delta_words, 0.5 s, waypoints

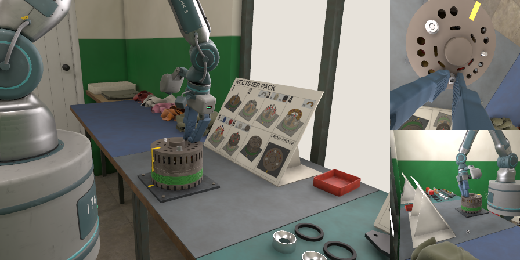R -15 270 878, -16 96 21, -58 -26 77, 11. Camera 399, 0 27 96, 100 0 0

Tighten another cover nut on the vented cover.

R right 1 near 1 cw 3 close 9
